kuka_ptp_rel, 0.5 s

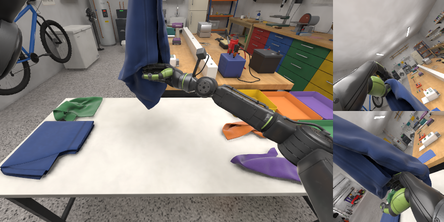R joints 76 27 -68 84 101 -15 66, 601 74 352, -10 99 0, 99 10 0, 49, tips 15 15 124, 21 79 125, 4 79 125, -13 80 121, -28 82 109. L joints 125 8 -64 53 39 -69 42, 638 57 692, 79 0 -62, -62 0 -79, 0, tips 16 -42 123, 21 -58 125, 4 -56 124, -13 -52 122, -28 -55 109. Torso joints 379. Base. Head 0 38. Camera 111 -1 560, 79 0 -62, 0 -100 0

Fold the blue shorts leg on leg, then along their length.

R: GRIP(49.8)
L: GRIP(0.0)
